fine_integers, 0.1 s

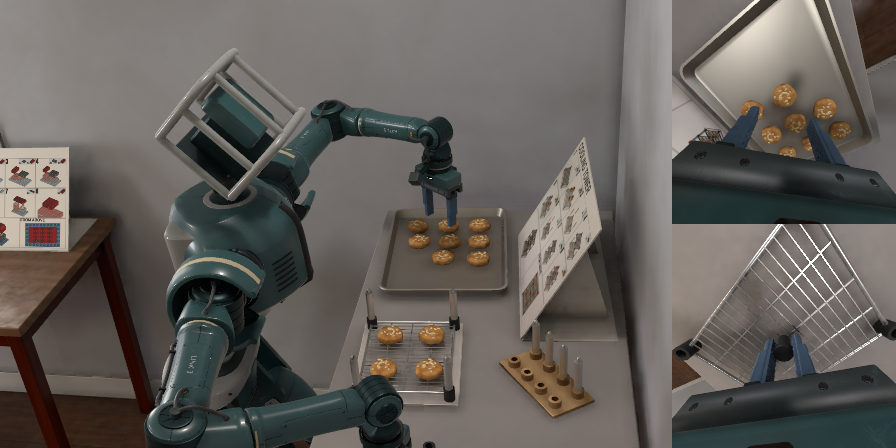R 345 -404 45, 0 0 -100, 28 96 0, 23. L 389 385 128, 0 0 -100, -71 71 0, 67. Base. Camera 539 -1399 1127, -19 85 -49, 98 16 -11
34527,-40422,4466,4489,31080,-32,2275,38928,38509,12818,12012,-29013,14,6748,0,0,0

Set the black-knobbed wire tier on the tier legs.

34648,-40355,6693,4485,31078,-38,9,38920,38544,12802,12007,-29020,24,6748,-2,8,0
